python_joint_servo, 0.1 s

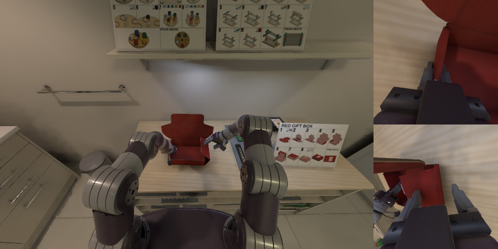R joints 11 45 20 78 48 44 -45, 547 -168 102, 15 50 -85, -2 -86 -51, 75. L joints -11 29 62 61 -58 5 66, 547 112 25, 44 -1 -90, -2 -100 0, 18. Torso joints 701. Base. Camera 23 -2 801, 72 0 -69, -1 -100 0
right.servo_j([0.194, 0.790, 0.355, 1.358, 0.837, 0.769, -0.790])
right.gripper.move(0.075)
left.servo_j([-0.189, 0.501, 1.084, 1.057, -1.008, 0.087, 1.158])
left.gripper.move(0.018)
torso.move(0.701)
base.move(0.000, 0.000, 0.000)

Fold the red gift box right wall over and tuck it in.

right.servo_j([0.118, 0.799, 0.376, 1.358, 0.881, 0.716, -0.777])
right.gripper.move(0.069)
left.servo_j([-0.190, 0.481, 1.183, 0.961, -1.036, 0.094, 1.187])
